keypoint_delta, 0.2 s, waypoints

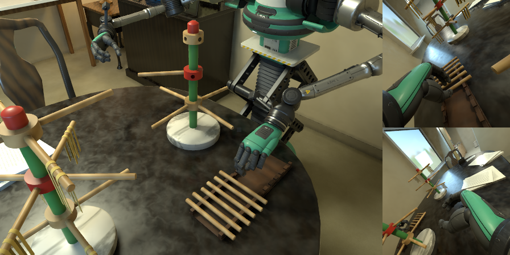R -287 407 956, 69 27 -68, -70 -1 -71, 30, tips 15 24 124, 24 69 126, 6 69 125, -10 40 67, -21 39 59. L 146 559 536, -18 97 -17, 71 25 66, 15, tips 15 -32 125, 24 -62 125, 6 -62 126, -10 -40 66, -21 -39 60. Base. Camera 627, 0 61 79, 100 0 0

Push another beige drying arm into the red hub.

R500500500497500497503500504t500500500i500499500m500500500r500500500l500501500 L501513487503500501498497494t500500500i500500500m500500500r500500500l500500500 B500500500
